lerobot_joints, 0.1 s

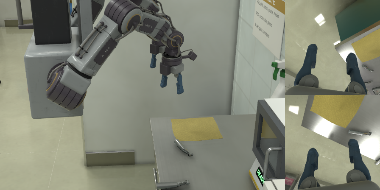R joints 143 -7 46 91 31 -50 -22, 384 4 189, 3 6 -100, 62 -79 -3, 62. L joints 154 -7 -16 109 -24 -47 43, 380 240 175, -3 -6 -100, 61 -79 2, 59. Torso joints 533. Base. Camera 121 -1342 773, 11 91 -41, 99 -12 -1
{"right_j1.pos": 143.3, "right_j2.pos": -6.7, "right_j3.pos": 45.8, "right_j4.pos": 91.0, "right_j5.pos": 31.3, "right_j6.pos": -49.7, "right_j7.pos": -22.1, "right_grip.pos": 86, "left_j1.pos": 154.2, "left_j2.pos": -7.0, "left_j3.pos": -15.9, "left_j4.pos": 109.3, "left_j5.pos": -23.6, "left_j6.pos": -47.4, "left_j7.pos": 43.1, "left_grip.pos": 83, "t1.pos": 532.6, "forward.pos": 0.0, "left.pos": 0.0, "turn_left.pos": 0.0}

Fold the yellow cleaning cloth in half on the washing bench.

{"right_j1.pos": 139.9, "right_j2.pos": -7.1, "right_j3.pos": 39.9, "right_j4.pos": 89.1, "right_j5.pos": 26.1, "right_j6.pos": -47.6, "right_j7.pos": -34.2, "right_grip.pos": 80, "left_j1.pos": 148.7, "left_j2.pos": -5.7, "left_j3.pos": -9.5, "left_j4.pos": 103.8, "left_j5.pos": -20.1, "left_j6.pos": -46.0, "left_j7.pos": 58.2, "left_grip.pos": 83, "t1.pos": 532.6, "forward.pos": 0.0, "left.pos": 0.2, "turn_left.pos": 0.0}
